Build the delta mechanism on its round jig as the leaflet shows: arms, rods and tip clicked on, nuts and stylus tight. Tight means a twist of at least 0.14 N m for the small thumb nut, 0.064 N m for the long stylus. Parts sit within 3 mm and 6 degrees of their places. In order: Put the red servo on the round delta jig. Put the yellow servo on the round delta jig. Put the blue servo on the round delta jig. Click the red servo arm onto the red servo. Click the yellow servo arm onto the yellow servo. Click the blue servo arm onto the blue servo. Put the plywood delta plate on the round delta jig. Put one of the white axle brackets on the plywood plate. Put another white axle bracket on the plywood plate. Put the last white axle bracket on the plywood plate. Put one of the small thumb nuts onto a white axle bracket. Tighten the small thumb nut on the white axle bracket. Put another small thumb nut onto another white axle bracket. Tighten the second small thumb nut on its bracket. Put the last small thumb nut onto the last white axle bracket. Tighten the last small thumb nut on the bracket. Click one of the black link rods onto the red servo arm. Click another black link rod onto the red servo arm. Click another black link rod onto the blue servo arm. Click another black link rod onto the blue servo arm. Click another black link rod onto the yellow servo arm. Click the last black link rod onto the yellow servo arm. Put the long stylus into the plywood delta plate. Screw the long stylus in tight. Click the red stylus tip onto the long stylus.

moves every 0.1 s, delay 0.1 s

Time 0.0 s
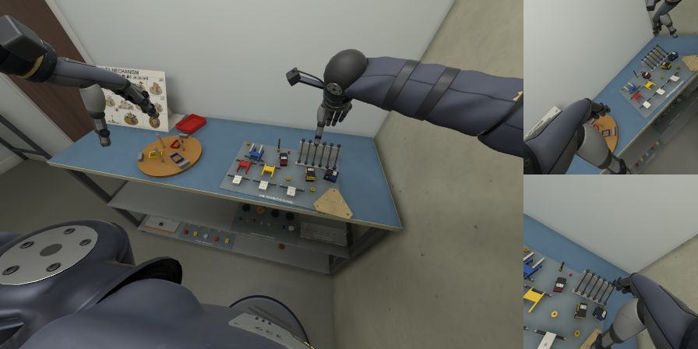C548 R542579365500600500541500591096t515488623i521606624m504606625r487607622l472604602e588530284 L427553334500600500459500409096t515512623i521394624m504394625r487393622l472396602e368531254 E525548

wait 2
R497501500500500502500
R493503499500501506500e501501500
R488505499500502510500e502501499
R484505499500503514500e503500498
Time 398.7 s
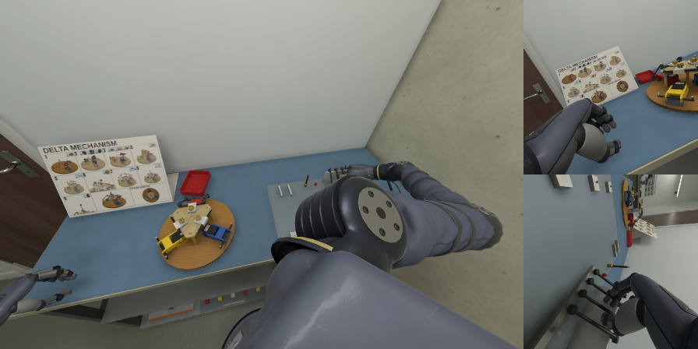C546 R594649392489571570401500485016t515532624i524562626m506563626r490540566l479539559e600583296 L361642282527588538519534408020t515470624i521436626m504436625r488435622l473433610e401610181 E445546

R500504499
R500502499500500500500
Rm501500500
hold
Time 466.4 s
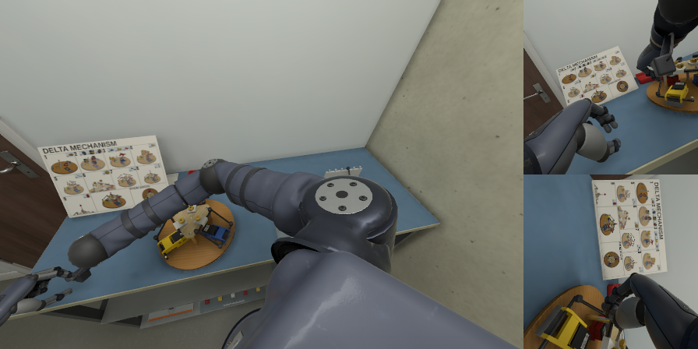C546 R405639326543581540433499574000t514542624i523549625m506550625r490542559l478541554e467585333 L361642282527588538519534408016t515469624i524438625m506437626r490460566l479461559e394600176 E445546

Rt502508497r500501498
Rr500501498l500501498
hold
Rt501504499i499498499m500497499r500501498
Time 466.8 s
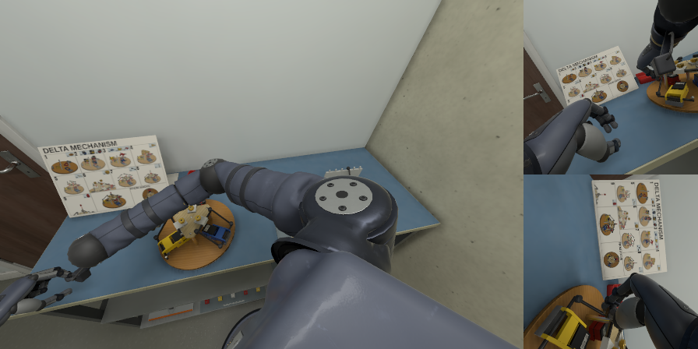C546 R405639326543581540433499574000t514543624i523549625m506550625r490543557l478542551e468585332 L361642282527588538520534408016t515469624i524438625m506437625r490460566l479461559e394600176 E445546

Rt501501500i500501500m500501499r500499501l501499501
Rt501494500i501508500m500507500r500498504l501498505
Rt501490500i502511501m500511500r500499506l501498507
Ri501511501r500499505
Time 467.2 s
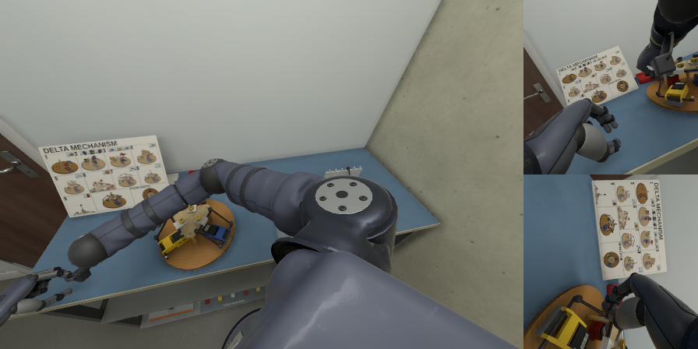C546 R405639326543581540433499574000t515540624i524553625m506554625r490541559l479540554e468585333 L361642282527588538520534408016t515469624i524438625m506437625r490460566l479461559e394600176 E445546

Rt500494501i500506500l500499504
Rr500500502l500500502
Rr500500502
Rr500500502
Rr500500502
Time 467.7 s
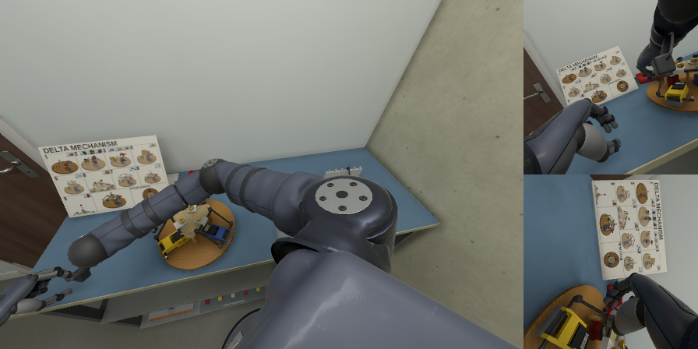C546 R405639326543581540433499574014t515532625i524561625m507561626r490541564l478539559e468585333 L361642282527588538520534408016t515469624i524438625m506437626r490460566l479461559e394600176 E445546

hold
Rr500499501
Rr500499501
R500501500
R502506501500501499500
R505512501500501498500
R505513501500501498500
